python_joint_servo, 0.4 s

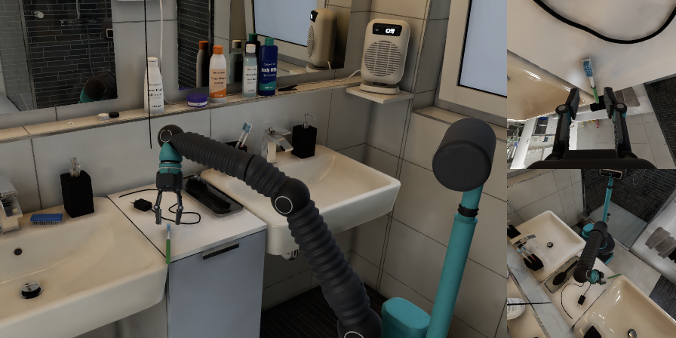R joints 61 29 53 30 111 71, 420 -432 50, 30 44 -85, -83 56 0, 41. Torso joints 153. Camera 962 659 749, -56 -73 -41, -81 59 4
arm.servo_j([1.071, 0.498, 0.928, 0.527, 1.941, 1.238])
arm.gripper.move(0.041)
torso.move(0.153)

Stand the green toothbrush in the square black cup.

arm.servo_j([1.046, 0.499, 1.010, 0.494, 1.911, 1.116])
arm.gripper.move(0.026)
